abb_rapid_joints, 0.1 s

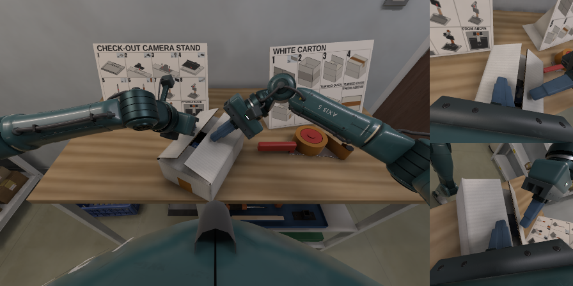R joints 62 33 -65 92 -73 66 60, 459 -1 995, -15 77 -63, 31 64 70, 0. L joints 73 43 -82 120 45 -65 58, 496 71 998, 59 -33 -74, -43 -90 6, 0. Torso joints 431. Base. Head 0 48. Camera 107 0 1357, 67 0 -74, 0 -100 0
T_ROB_R: MoveAbsJ [62.2,33.0,-65.3,91.7,-72.6,66.0,60.3], vmax, fine, tool0;
T_ROB_R: g_MoveTo 0.0;
T_ROB_L: MoveAbsJ [73.1,42.8,-81.6,119.8,45.1,-65.2,58.3], vmax, fine, tool0;
T_ROB_L: g_MoveTo 0.0;
Set_torso [430.8];
Set_base [0.0,0.0,0.0];
Set_head [0.1,48.0];

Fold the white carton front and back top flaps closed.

T_ROB_R: MoveAbsJ [62.0,32.6,-65.3,91.5,-72.7,65.5,60.1], vmax, fine, tool0;
T_ROB_R: g_MoveTo 0.8;
T_ROB_L: MoveAbsJ [72.9,42.6,-81.7,119.6,45.4,-64.6,58.0], vmax, fine, tool0;
T_ROB_L: g_MoveTo 1.4;
